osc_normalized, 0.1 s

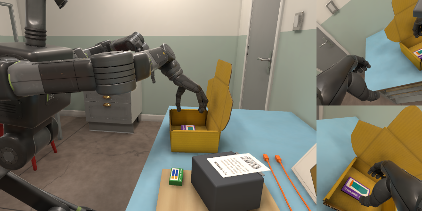R 595 41 103, 0 0 -100, 100 0 0, 65, tips 15 6 124, 21 87 125, 4 87 125, -13 87 122, -28 89 109. L 484 291 171, 16 -13 -98, -98 -11 -14, 70, tips 15 -4 125, 21 -89 126, 4 -89 125, -13 -90 121, -27 -90 109. Base. Camera 508 -766 356, -4 96 -29, 100 4 0

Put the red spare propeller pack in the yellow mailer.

[0.009, -0.105, 0.102, 0.000, 0.000, 0.000, -0.36, 0.000, 0.000, 0.000, 0.000, 0.000, 0.000, 0.000, 0.000, 0.000, 0.000, 0.000, 0.000, 0.000, 0.000, 0.000, 0.000, 0.000, 0.000, 0.000, 0.000, 0.000, -0.45, 0.000, 0.000, 0.000, 0.000, 0.000, 0.000, 0.000, 0.000, 0.000, 0.000, 0.000, 0.000, 0.000, 0.000, 0.000, 0.000, 0.000, 0.000]
